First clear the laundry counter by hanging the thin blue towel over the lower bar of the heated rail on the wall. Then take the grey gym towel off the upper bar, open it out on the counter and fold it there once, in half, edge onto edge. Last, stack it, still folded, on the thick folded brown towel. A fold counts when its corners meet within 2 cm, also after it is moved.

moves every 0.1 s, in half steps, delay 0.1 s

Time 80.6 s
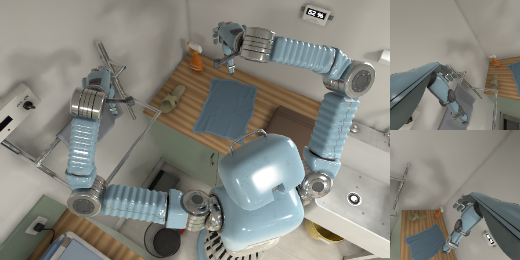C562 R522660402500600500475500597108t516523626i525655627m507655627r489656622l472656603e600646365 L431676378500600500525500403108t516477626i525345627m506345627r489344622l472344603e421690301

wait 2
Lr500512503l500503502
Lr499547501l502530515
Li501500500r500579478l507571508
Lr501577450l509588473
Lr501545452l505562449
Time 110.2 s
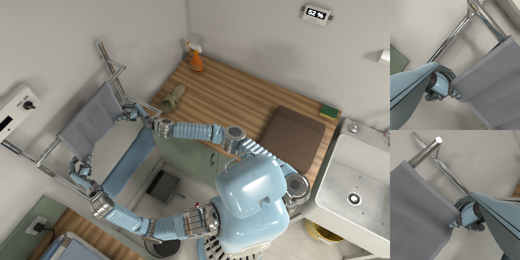C562 R408763411407515467469514594009t516575626i526600627m507600627r491563572l479561563e535760377 L379762360523515596597486479009t516425626i526400627m507400627r490437571l479439563e447813293

Ri500495500m500495500 Lt500495500i500505500m500505500
Ri500494500m500495500 Li500505500m500505500
Rt500498500i500494500m500495500 Lt500500499i500505500m500505500
Rt500506498i500494500m500495500 Lt500493498i500505500m500505500
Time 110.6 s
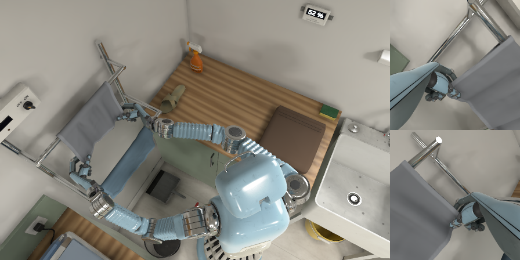C562 R408763411407515467469514594000t516578627i526594628m507595627r491563572l479561563e535760377 L379762360523515596597486479001t516422627i526405627m507405627r490437571l479439563e447813293

Rm500495500 Lt500493498i500505500m500505500
Rt500505499i499498500m500499500 Lt500497499i499501499m500501499
Rt501510497i497494498m499494498r500500498l501500498 Lt501490496i498506498m499507497r500500498l501500498
Rt502518493i496489496m499489495r500499496l501500496 Lt502481492i496511496m498512495r500500496l501500496
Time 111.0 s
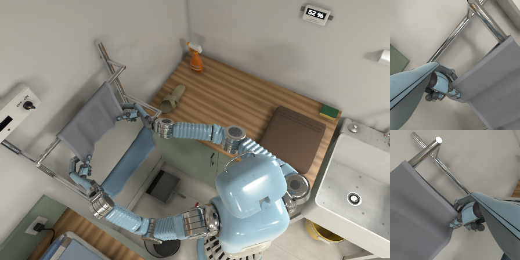C562 R408763411407515467469514594000t516577627i526592628m507593628r491563572l479561563e535760377 L379762360523515596597486479000t516422627i526407628m507406628r490437571l479439563e447813293

Rt503525489i495485494m498486494 Lt503475489i496515494m498516493
R506498498r500500496l501500496 L503498497t503476490r500500496l501500496
R523490487m496486494r500500496l501500497e526496522 L520492486i495512495r500500496l501500497
R543484477r500500496l501500497e545504534 L539486474r500500496l501500497
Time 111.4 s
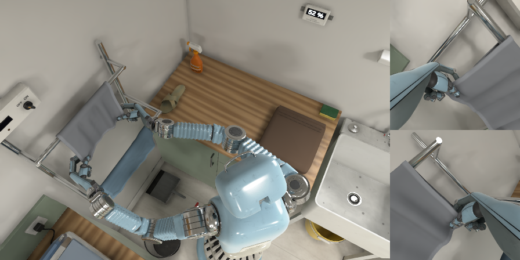C562 R409763411407515467469514594000t516578627i526591628m509592628r491562567l480561558e536760377 L379762360523515596597486479000t516419625i528410627m506407628r491437566l479439558e447813293

R553482471r499500496l500500497 L553480469r500500496l501500497
R550482475r499500496l500500497 L549482471500500500500r499500496l500500497
R529490485i495487494r499500496l500500497 L529490480i497513495r499500496l500500497
R509498495l500500497 Ll500500497
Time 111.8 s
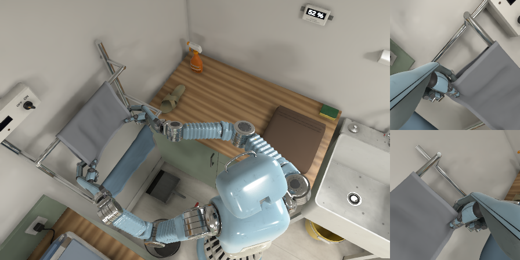C562 R419759406407515467469514594000t516578627i526591628m508592628r491561563l479561554e545762384 L389759354522515596597486480000t515419626i524409627m506407628r491438562l479439554e450814290

Ri497486494r500501497l500501497 L500500500r500499498l500499497
Rm498486494 Lr500498498
Rr500502499
Rr499502499 Lr499498499
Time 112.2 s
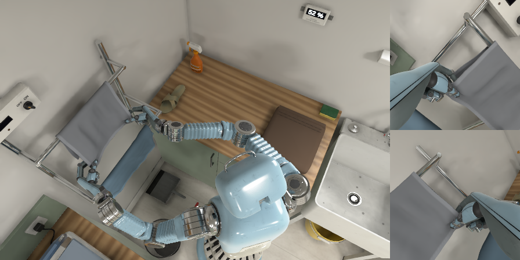C562 R419759405407515467469514594000t514579626i520591628m506591627r491562559l478562551e546763385 L389759354522515596597486480000t515419626i525409627m506407628r491437559l478438551e450814289

R502498499
Rr499502499 L502498499r499499499
hold
hold
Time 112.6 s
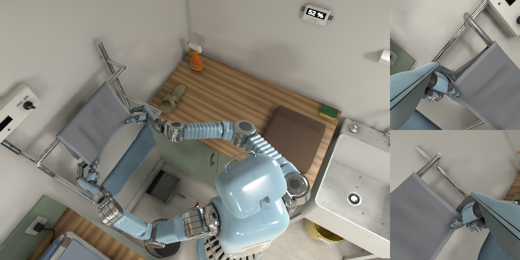C562 R419759405407515467469514594000t514579626i519591628m506591627r490563558l478562551e547763385 L390759354522515596597486480000t515419626i525409627m506407628r490436558l478438551e450814289

R502498499r500501499
hold
hold
hold
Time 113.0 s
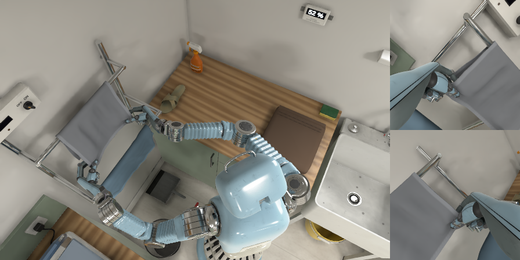C562 R419759405407515467469514594000t514579626i519591628m506591627r491564558l478562551e547763385 L390759354522515596597486480000t515419626i525409627m506407628r490436558l478438551e450814289

hold
hold
hold
R504490499 L504490499502500499500
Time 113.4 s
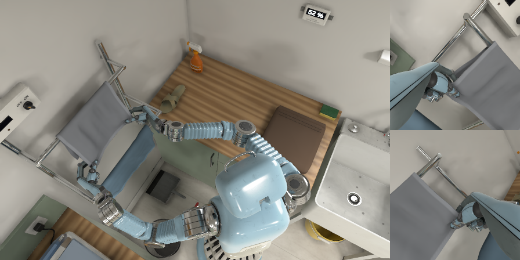C562 R419759405407515467469514594000t514579626i519591628m506591627r491564558l478562551e547763385 L390759354522515596597486480000t515419626i525409627m506407628r490436558l478438551e450814289

R521450492499500503500 L518452491512506498500
R540404487498500507500e528460524 L537408484521512494500
R551382483497500510500e533448526 L547388482524514495500
R554380484497498510500e530444523 L547386484526514495500
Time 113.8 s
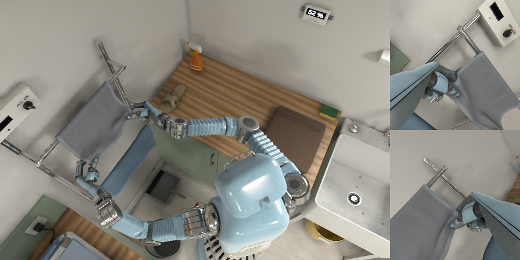C562 R424745404406512467468514594000t514579626i519591628m506591627r491564558l478562551e550759387 L395745351528504596595486473000t515419626i525409627m506407628r490436558l478438551e445811290

R554384490497500510500e533448520 L548388492525516493500e449446534
R557386498497500510500e534450517 L551392500525520493500
R562388506495502510500e535452514 L559394508526522495500
R569390512496502512500e539454513 L564396516526524495500
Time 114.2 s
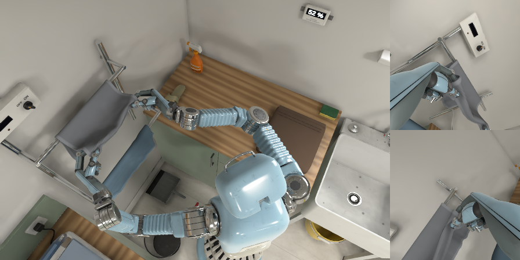C562 R436720402406504467468514594000t514579626i519591628m506591627r491564558l478562551e557747392 L406720350540485590590488458000t515419626i525409627m506407628r490436558l478438551e434799297

R572394520498504511500e545456513 L568398526526526495500
R575398527498504511500 L570402531525528493500
R573410534496506512500 L569412540521526492500
R572424543495508510500e547468506 L569424547519524493500
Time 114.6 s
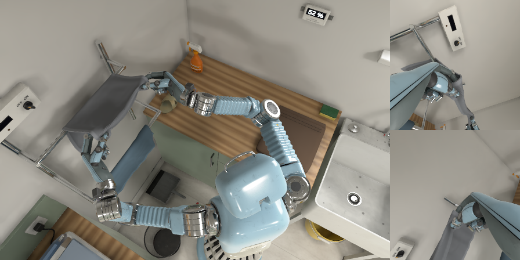C562 R452697407405496470470514594000t514579626i519591628m506591627r491564558l478562551e566738394 L421698356555467577580493440000t515419626i525409627m506407628r490436558l478438551e427787306

R570448555495510508500 L567448558514522492500
R569470568495510508500 L564472572508520493500
R562498584494514507500 L559498587500516494500
R557518594493516505500 L555518599495512491500
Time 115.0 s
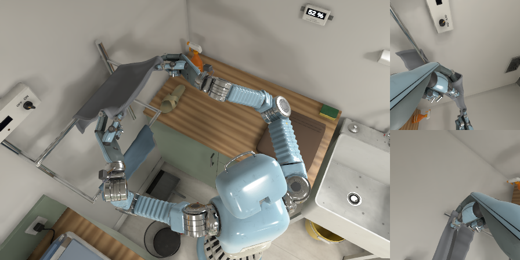C562 R466687421403489478476516596000t514579626i519592628m506591627r491564558l478562551e576734396 L436687369564458564569494428000t515419626i525409627m506407628r490436558l478438551e426780316

R555532601491518505500e534528506 L553534606490510491500
R557542605491520505500e532526505 L554542610488510492500
R556544607491520505500 L553544612486510492500
R556544607491520504500 L551546613486508490500
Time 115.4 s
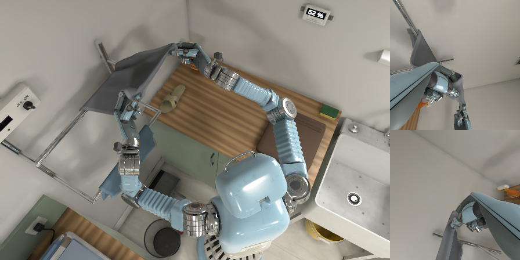C562 R478694444402485492489522597000t514579626i519592628m506591627r491564558l478562551e583740397 L447694392566458562562484423000t515419626i525409627m506407628r490436558l478438551e431782326

R553544606491518504500 L551546613486508490500
R555544605491518504500 L553548612486510490500
R555544605491520504500e506508500 L553546612486510492500
R553544606491520504500 L553546612486508492500
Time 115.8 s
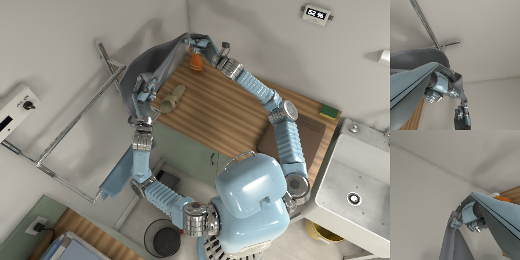C562 R488703465402482504499527596000t514579626i519592628m506591627r491564558l478562551e586745398 L457702414568459561556474421000t515419626i525409627m506407628r490436558l478438551e439783337

R553542606491520504500 L553548612486508490500
R553542606491520504500 L553548612486510490500
R552542604491520504500 L553546612486510492500
R550538597493520503500 L550542603486508492500
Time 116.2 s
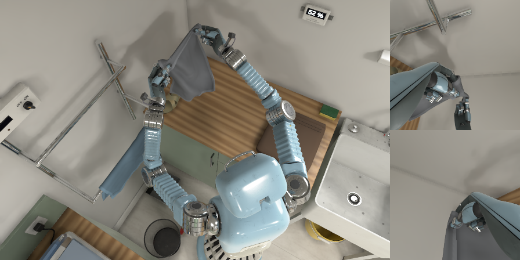C562 R501714493404480521513535593000t514579626i519592628m506591627r491564558l478562551e584745398 L470713441570461560546461420000t515419626i525409627m506407628r490436558l478438551e449783348

R531524559494514502500 L530528563
R509506518 L510512520
L499504498
R496494495
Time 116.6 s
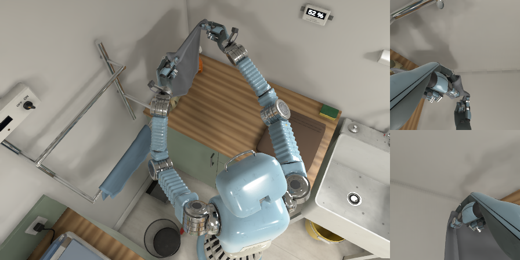C562 R507718504406480528519538591000t514579626i519592628m506591627r491564558l478562551e578743397 L475717453571461559543457421000t515419626i525409627m506407628r490436558l478438551e456782354

hold
hold
hold
L499500498
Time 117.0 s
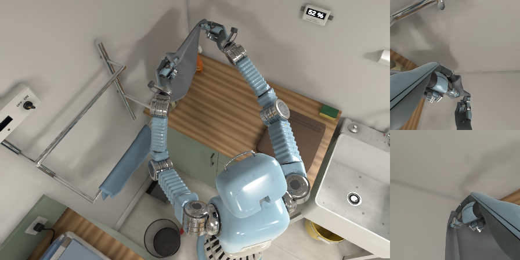C562 R506718504406480529520538590000t514579626i519592628m506591627r491564558l478562551e577742397 L475718453570462560543456421000t515419626i525409627m506407628r490436558l478438551e456782354

L499502498
hold
hold
hold
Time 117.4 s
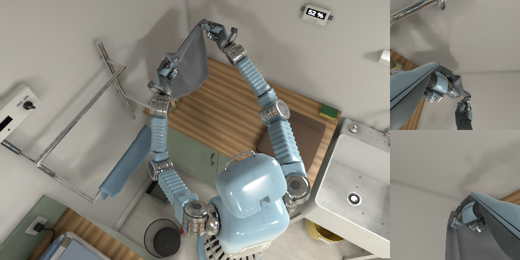C562 R506718504406480529520538590000t514579626i519592628m506591627r491564558l478562551e577742397 L475718453570462560543456421000t515419626i525409627m506407628r490436558l478438551e456782354

hold
R499500498
R500508500e496514500 L500508500e508512505
R500522500e490534502 L500522500e519528510
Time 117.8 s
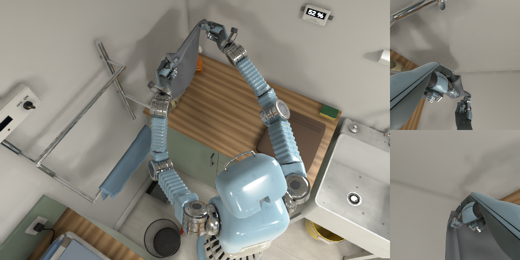C562 R506718504406480529520538590000t514579626i519592628m506591627r491564558l478562551e577743397 L475718453570462560543457421000t515419626i525409627m506407628r490436558l478438551e456782354

R501538502e486554503 L500536500e522544513
R501546502e486564503 L500546500e522552513
R500556500500500500500e489572504 L500554500e523558509
R500546500e491564504 L500548500499500498500e518552508
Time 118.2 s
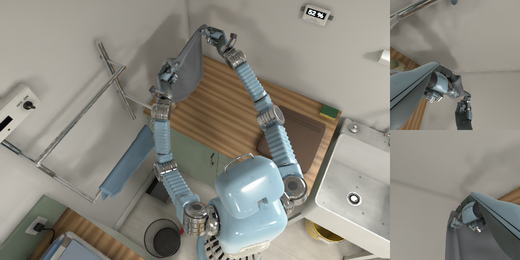C562 R506727504406481529520538590000t514579626i519592628m506591627r491564558l478562551e575753398 L475727453570462560543456421000t515419626i525409627m506407628r490436558l478438551e460791356

R500540500e491556504 L502540499e512546510
R500538500e493554505 L501538497e511544511
R499540498e493556505 L499540498e511546511
R499544498e491558505 L500542500e512548508
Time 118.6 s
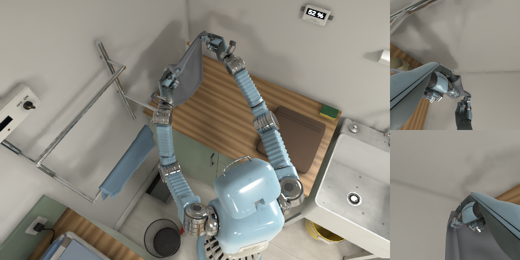C562 R506737504406481529520538590000t514579626i519592628m506591627r491564558l478562551e573766398 L475737453570462560543455421000t515419626i525409627m506407628r490436558l478438551e463802358

R500540500e491554505 L502540499e510544509
R500536500e491550505 L501536497e508542510
R499538498e491552505 L499536498e509542512
R501538497e489556506 L499538498e511544511
